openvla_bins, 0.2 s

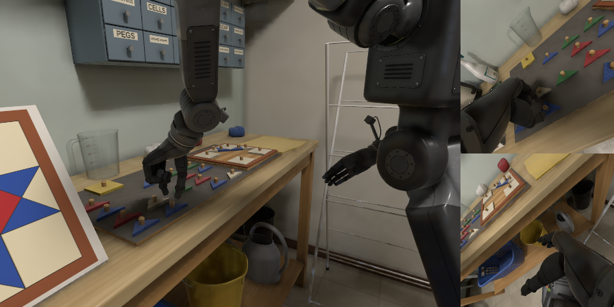R 358 74 912, -71 58 -40, -36 20 91, 96, tips 15 -12 123, 21 106 124, 4 106 125, -13 107 122, -28 104 102. L -135 87 629, 1 97 26, 85 12 -51, 11, tips 15 -28 125, 15 -65 125, 6 -44 74, -10 -41 66, -21 -39 59. Base. Camera 305, -1 -97 -26

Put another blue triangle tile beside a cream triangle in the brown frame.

128 128 128 128 128 128 255 128 128 128 128 128 128 128 128 128 128 128 128 128 128 128 128 127 128 128 128 128 29 128 128 128 128 128 128 128 128 128 128 128 128 128 128 128 128 128 128
